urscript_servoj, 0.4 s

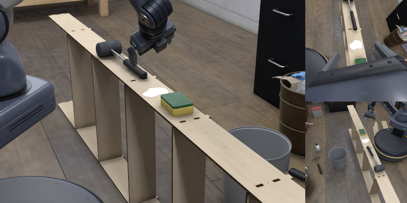R joints 59 41 104 65 53 12, 405 -257 662, 65 32 -69, 71 -58 40, 110. Torso joints 261. Camera -762 -752 1078, 84 36 -41, 38 -92 -1
servoj([1.0226, 0.7155, 1.8190, 1.1312, 0.9184, 0.2046])
rq_move(0)
set_torso([0.261])

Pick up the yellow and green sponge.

servoj([0.9640, 0.6894, 1.7963, 0.9700, 0.7503, 0.1518])
